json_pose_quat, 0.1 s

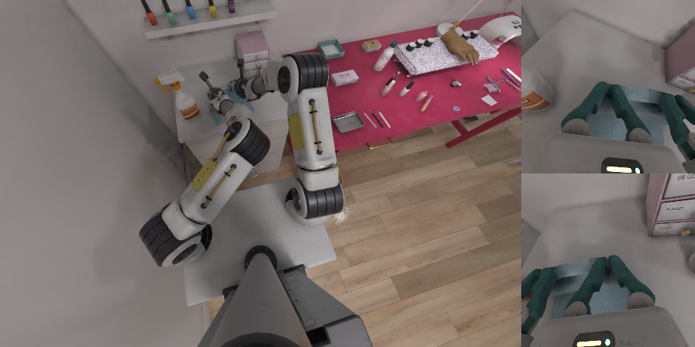R 670 -77 87, 84 23 -49, 26 -97 0, 2. L 648 23 87, 86 13 -48, 15 -99 0, 2. Camera -2 -16 675, 35 -9 -93, -26 -96 0
{"right": {"position": [0.670, -0.077, 0.087], "rotation": [0.065, -0.854, -0.114, -0.503], "gripper": 0.002}, "left": {"position": [0.648, 0.023, 0.087], "rotation": [0.040, -0.859, -0.065, -0.506], "gripper": 0.002}}

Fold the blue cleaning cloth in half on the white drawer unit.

{"right": {"position": [0.657, -0.079, 0.088], "rotation": [0.068, -0.846, -0.113, -0.516], "gripper": 0.000}, "left": {"position": [0.635, 0.020, 0.089], "rotation": [0.045, -0.849, -0.067, -0.522], "gripper": 0.000}}
